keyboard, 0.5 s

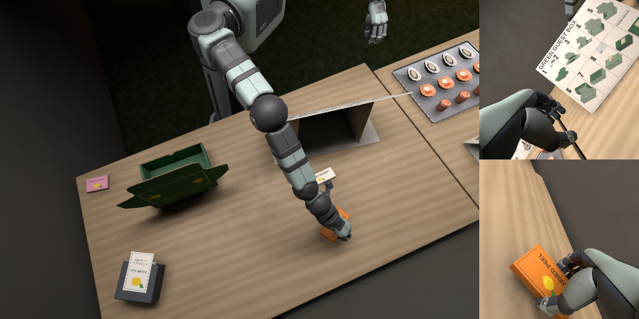R 262 908 103, 1 100 1, 82 0 -57, 50, tips 13 6 105, 18 68 105, 4 68 105, -11 68 102. L 428 757 757, 4 97 -25, -13 26 96, 31, tips 12 -18 104, 18 -61 105, 3 -61 105, -11 -61 102. Base. Camera 1732, -6 93 36, 100 6 0

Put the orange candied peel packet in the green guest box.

R> a18 r5 w10 q2 x15
